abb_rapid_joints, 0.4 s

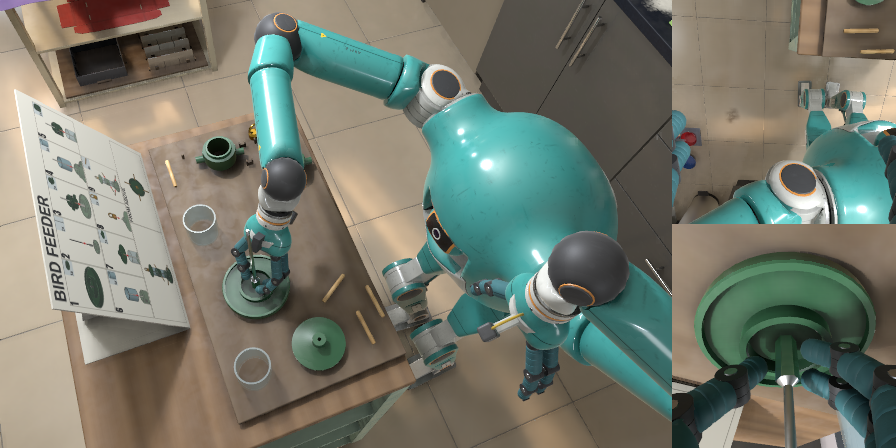R joints 126 62 -83 114 87 -65 -44, 531 -41 50, 36 27 -89, -60 80 1, 22, tips 0 -20 145, 12 20 146, -12 19 146. L joints 38 135 41 104 -28 115 -37, 262 264 314, 0 0 -100, 0 -100 0, 126, tips 0 75 145, 12 -74 147, -12 -74 147. Torso joints 380. Base. Camera 597 357 1019, -23 -41 -88, -93 37 7
T_ROB_R: MoveAbsJ [125.5,62.4,-82.6,113.7,86.9,-65.4,-44.0], vmax, fine, tool0;
T_ROB_R: g_MoveTo 22.5;
T_ROB_R: Set_thumb [0.0,-20.2,145.1];
T_ROB_R: Set_index [11.5,19.5,146.4];
T_ROB_R: Set_middle [-11.5,19.1,146.2];
T_ROB_L: MoveAbsJ [37.8,134.7,41.4,103.8,-28.3,115.0,-36.7], vmax, fine, tool0;
T_ROB_L: g_MoveTo 126.1;
T_ROB_L: Set_thumb [0.0,75.1,145.4];
T_ROB_L: Set_index [11.5,-74.1,146.5];
T_ROB_L: Set_middle [-11.5,-74.1,146.5];
Set_torso [380.1];
Set_base [0.0,0.0,0.0];

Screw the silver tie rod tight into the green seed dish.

T_ROB_R: MoveAbsJ [116.2,63.0,-71.4,101.6,106.3,-67.4,-102.7], vmax, fine, tool0;
T_ROB_R: g_MoveTo 21.4;
T_ROB_R: Set_thumb [0.0,-19.2,145.1];
T_ROB_R: Set_index [11.5,18.5,146.4];
T_ROB_R: Set_middle [-11.5,18.9,146.1];
T_ROB_L: MoveAbsJ [38.3,135.3,41.8,102.5,-28.0,115.9,-36.9], vmax, fine, tool0;
Set_torso [374.6];
